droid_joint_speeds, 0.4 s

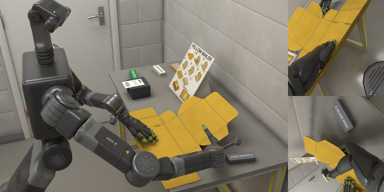R joints 51 36 -55 54 125 -53 64, 608 -162 907, 9 99 11, 48 5 -87, 96, tips 15 -12 123, 20 100 126, 4 106 125, -12 107 122, -28 104 102. L joints 20 26 -58 122 10 -84 41, 322 35 798, -8 4 -100, -91 41 9, 30, tips 55 -104 74, 27 -143 97, 4 -154 101, -18 -145 98, -40 -123 85. Torso joints 327. Base. Camera 20 -1186 1802, 24 82 -51, 95 -30 -3

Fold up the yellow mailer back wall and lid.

[-0.25, 0.05, 0.31, 0.20, 0.15, -0.03, -0.63, 0.00, 0.000, 0.000, 0.000, 0.000, 0.000, 0.000, 0.000, 0.000, 0.000, 0.000, 0.000, 0.000, 0.000, 0.000, 0.000, 0.00, 0.00, 0.00, 0.00, 0.00, 0.00, 0.00, 0.84, 0.000, 0.000, 0.000, 0.000, 0.000, 0.000, 0.002, 0.003, 0.002, 0.000, 0.000, 0.000, 0.000, 0.000, 0.000, 0.000, 0.000, 0.000, 0.000]
